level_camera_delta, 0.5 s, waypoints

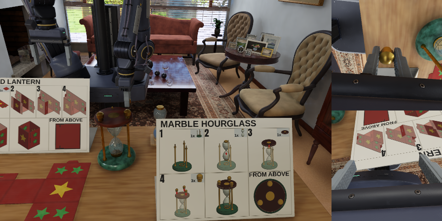R -412 267 878, 0 100 0, -100 0 2, 110. L -147 448 923, 1 100 0, -1 0 -100, 24. Base. Camera 615, 2 46 89, 100 -3 0

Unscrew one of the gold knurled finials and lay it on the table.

R500500500 L488604502500500501476 B500500500
